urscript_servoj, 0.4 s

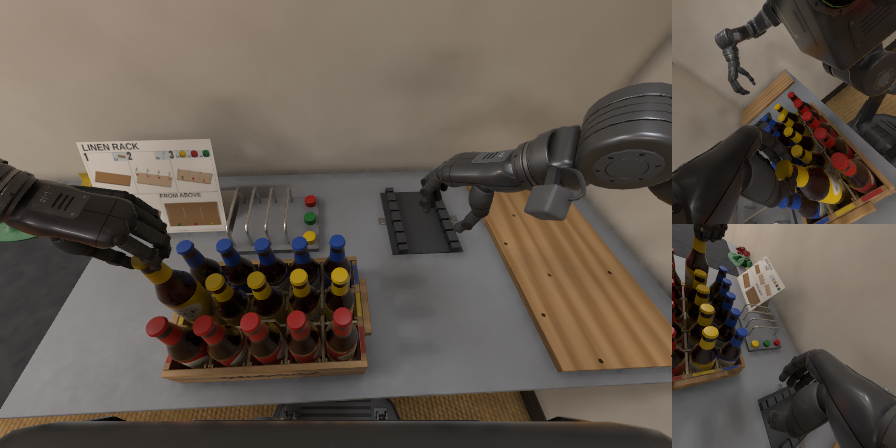R joints 90 71 -75 135 87 -64 23, 348 -177 1101, 3 3 -100, 71 70 4, 43, tips 15 18 125, 21 76 125, 3 76 125, -13 76 121, -27 79 109. L joints 62 96 -50 130 131 -71 -57, 259 280 1102, 6 -5 -100, -5 100 -5, 19, tips 15 -31 124, 22 -65 125, 4 -65 125, -13 -60 122, -28 -62 109. Torso joints 348. Base. Head 0 52. Camera 70 1 1433, 61 0 -79, 0 -100 0
servoj([1.5767, 1.2473, -1.3061, 2.3633, 1.5110, -1.1154, 0.3929]) # right
rq_move(140) # right
set_thumb([0.015, 0.018, 0.125]) # right
set_index([0.021, 0.076, 0.125]) # right
set_middle([0.003, 0.076, 0.125]) # right
set_ring([-0.013, 0.076, 0.121]) # right
set_little([-0.027, 0.079, 0.109]) # right
servoj([1.0825, 1.6799, -0.8641, 2.2632, 2.2785, -1.2322, -0.9864]) # left
rq_move(204) # left
set_thumb([0.015, -0.031, 0.124]) # left
set_index([0.022, -0.065, 0.125]) # left
set_middle([0.004, -0.065, 0.125]) # left
set_ring([-0.013, -0.060, 0.122]) # left
set_little([-0.028, -0.062, 0.109]) # left
set_torso([0.348])
set_base([0.000, 0.000, 0.0000])
set_head([0.0005, 0.8996])

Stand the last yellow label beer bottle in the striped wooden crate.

rq_move(141) # right
set_thumb([0.015, 0.018, 0.124]) # right
set_index([0.021, 0.075, 0.125]) # right
set_middle([0.004, 0.076, 0.125]) # right
set_little([-0.027, 0.078, 0.109]) # right
servoj([1.0650, 1.6940, -0.8861, 2.2732, 2.2690, -1.2024, -1.0118]) # left
rq_move(243) # left
set_thumb([0.015, -0.045, 0.120]) # left
set_index([0.021, -0.058, 0.123]) # left
set_middle([0.004, -0.057, 0.122]) # left
set_base([0.000, 0.000, -0.0003])
set_head([-0.0015, 0.9002])
